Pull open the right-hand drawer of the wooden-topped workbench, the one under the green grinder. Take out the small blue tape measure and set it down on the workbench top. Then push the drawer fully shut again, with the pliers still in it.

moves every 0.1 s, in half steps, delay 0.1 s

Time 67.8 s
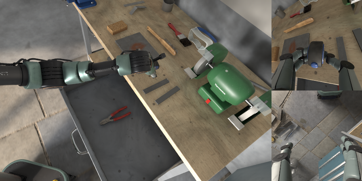C558 R499668161500600500523500597126t500425646i512574647m488574647e423627178 L534658388531576557544542421026t500522645i512477646m488479646e437632348

L477502499474472504500
L476502500474470504500
L477504499476470503500
L482506498477474502500
L489518499483480502500
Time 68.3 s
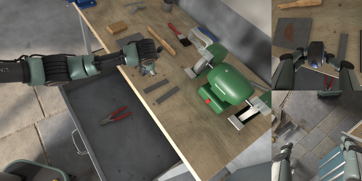C558 R499668161500600500523500597126t500425646i512574647m488574647e423627178 L529661388514589544564526427026t500522645i512477646m488479646e443624347

L494526503489486502500
L499532501493494501500
L500530500
L499520499
L496508498
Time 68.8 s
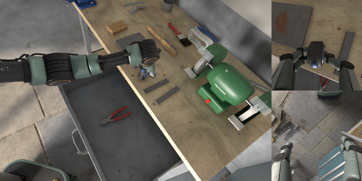C558 R499668161500600500523500597126t500425646i512574647m488574647e423627178 L529669389510592538569521431026t500522645i512477646m488479646e445621346

L496498498
hold
hold
Lt500483494i500512497m500514495
L495496497t500494498i500504499m500505498
L492488494t500501500i500499500m500499500
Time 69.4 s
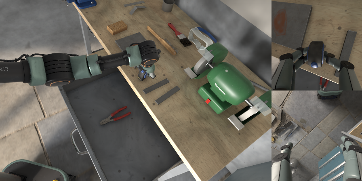C558 R499668161500600500523500597126t500425646i512574647m488574647e423627178 L529670389510592538569521431027t500522645i512477646m488479646e445621346

L488478489t500502500i500498500m500498500
L480460480t500503500i500497500m500497500
L470450470501500499500t500504500i500496500m500496500
L463460458509502498500t500512500i500487500m500487500
L457480449517504495500t500512500m500487500
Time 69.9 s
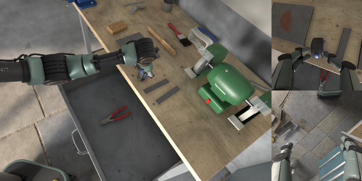C558 R499668161500600500523500597126t500425646i512574647m488574647e423627178 L525663385511592538569521431034t500526645i512473646m488475646e442625348

L448510439523508493500t500510500i500491500
L439530429526510487500i500497500
L426540427528512483500
L422540431527514482500
L414542434524516481500
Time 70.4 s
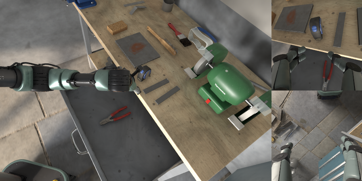C558 R499668161500600500523500597126t500425646i512574647m488574647e423627178 L510667367525578557566529431059t500539645i512462646m488463646e423642351

L410542438521516481500
L405540445520516480500
L402536451517516480500
L401528455514516480500
L396522456512516481500
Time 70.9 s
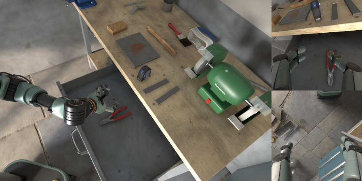C558 R499668161500600500523500597126t500425646i512574647m488574647e423627178 L486677352547561564560531427059t500539645i512462646m488463646e391656347

L395514460511518482500
L393506464509518484500
L388496468508518485500
L388490471506518489500
L391494474506518495500
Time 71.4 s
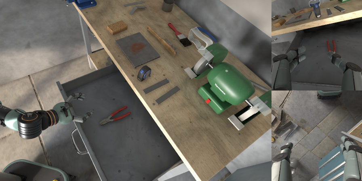C558 R499668161500600500523500597126t500425646i512574647m488574647e423627178 L459679343565547560553529420059t500539645i512462646m488463646e350653337

L396504477504518499500
L406524479503516506500
L416548481501516513500
L433574485502514517500
L448590487500514518500
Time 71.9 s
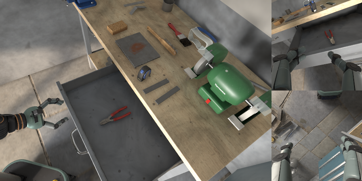C558 R499668160500600500523500597126t500425646i512574647m488574647e423627178 L434685336571549550538533414059t500539645i512462646m488462646e320633324

L464598490503514519500
R499498501 L478592493505514517500
L489572497504512513500
L496548498504508507500
L499522499503504503500
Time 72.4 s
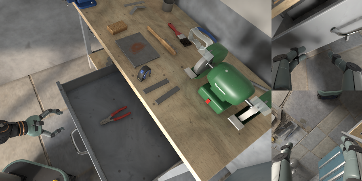C558 R499668161500600500523500597126t500425646i512574647m488574647e423627178 L428708334569557544523540412059t500539645i512462646m488462646e320633323

L499506499
hold
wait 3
L500500500
L501500501
hold
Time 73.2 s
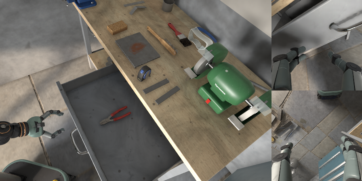C558 R499668161500600500523500597126t500425646i512574647m488574647e423627178 L428710334569557544522541412059t500539645i512462646m488462646e321635323

hold
hold
L505498506
L515498514
L524500518500500497500
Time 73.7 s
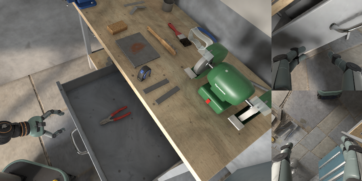C558 R499668160500600500523500597126t500425646i512574647m488574647e423627178 L429710335569557544522541412059t500539645i512462646m488462646e322635324

L531500523
L537500523500500497500
L544498528503500497500
L559500533502502496500i500497501
L573500542503502495500
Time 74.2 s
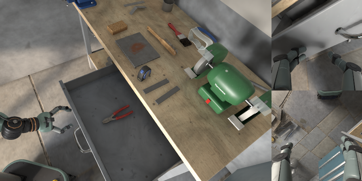C558 R498668160500600500523500597126t500425646i512574647m488574647e423627178 L438710341570555545523542412058t500539645i512465645m488462646e329639335

L586500552503502495500
L593498556503502495500i500496502
L596498559503502495500i500495502
L596498559505502493500
L597498561506500495500
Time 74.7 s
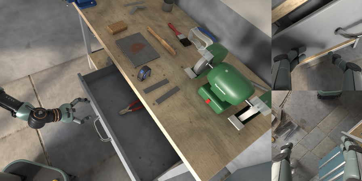C558 R499668161500600500523500597126t500425646i512574647m488574647e423627178 L460710355573550546525543413058t500539645i512464646m488462646e348645351

L596498559506500495500i500494501
L597498561505502493500
L596498559503502495500i500493501
L595498558503500495500i500492501
L592498557503500495500
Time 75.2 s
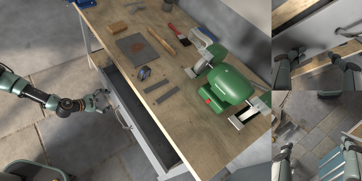C558 R499668161500600500523500597126t500425646i512574647m488574647e423627178 L485711370576545548527544415058t500539645i512464647m488462646e369648358

L586498554i500492501
L579496550i500491501
L568496543
L559496539
L548498532
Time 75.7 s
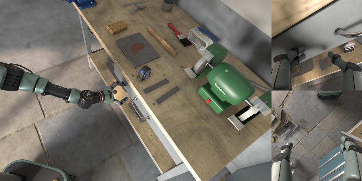C558 R499668161500600500523500597126t500425646i512574647m488574647e423627178 L506710383577543548528545415059t500539645i512463647m488462646e387651357

L538498525i500492500
L527498519
L520498514i500498500
L512498508i500504500
L514498506i500504501
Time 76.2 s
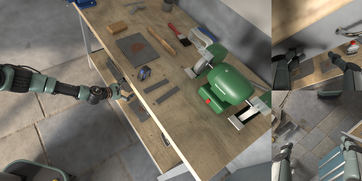C558 R499668161500600500523500597126t500425646i512574647m488574647e423627178 L513710388576542549529545415061t500539645i512458646m488462646e397651355

L514500504i500503501
Li500503501
Li500503502
L513500502
L511500501i500504502
L502500496
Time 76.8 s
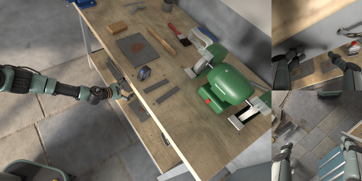C558 R498668160500600500523500597126t500425646i512574647m488574647e423627178 L513710389576542550530545416060t500539645i512460646m488462646e398651354

L489498488i500505502
L463496474
L436492461i500501500
L419488452i500499499
R493496498 L419488452i500498499
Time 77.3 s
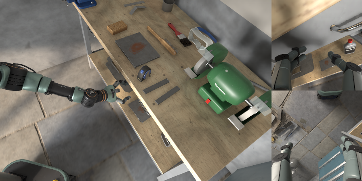C558 R499668161500600500523500597126t500425646i512574647m488574647e423627178 L505710383576543548528545415058t500539645i512464647m488462646e390650357

L427492455
L443494463
L458496474
L471496483
hold
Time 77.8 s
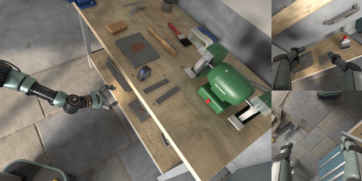C558 R499668161500600500523500597126t500425646i512574647m488574647e423627178 L490708373576543548528545415059t500539645i512462647m488462646e375648359

L495496497
hold
hold
hold
hold
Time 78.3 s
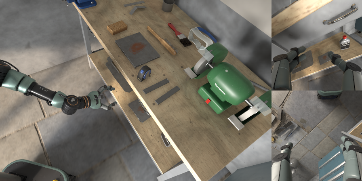C558 R499668161500600500523500597126t500425646i512574647m488574647e423627178 L489708373577543548528545415059t500539645i512462647m488462646e374648359

hold
hold
hold
hold
hold
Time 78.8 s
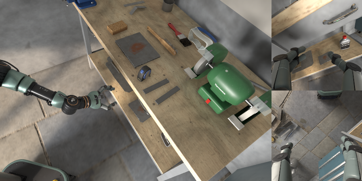C558 R499668161500600500523500597126t500425646i512574647m488574647e423627178 L489708373577543548528545415059t500539645i512462647m488462646e374648359

done
